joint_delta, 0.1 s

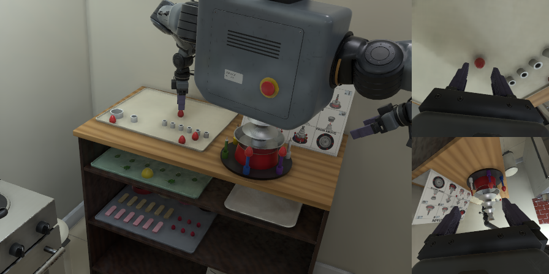R joints -53 116 19 126 -8 21 60, 376 -182 269, 7 76 -64, -100 9 0, 94. L joints 75 57 -118 51 -53 17 -135, 461 614 66, 0 0 -100, -73 -69 1, 52. Torso joints 609. Base. Camera -896 -429 861, 73 48 -49, 58 -81 7

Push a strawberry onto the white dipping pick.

L499500501500502498501500 B500500500
